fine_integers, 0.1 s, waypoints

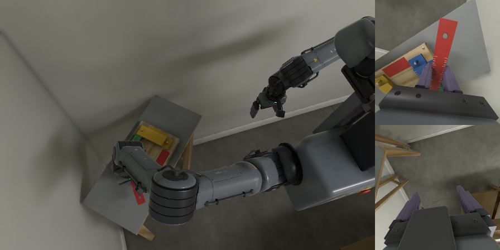R 314 64 195, 0 0 -100, 0 -100 0, 94. L 208 648 102, 0 0 -100, -13 99 0, 29. Base. Camera -110 548 1132, 43 -15 -89, -28 -96 3
31431,6359,19504,31411,-2,1,9400,20758,64761,10241,2096,-31337,-55,2901,0,0,0

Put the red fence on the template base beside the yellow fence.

31438,6340,19509,31417,-2,-4,9400,22368,62232,10308,-1513,-31422,52,0,-40,68,0
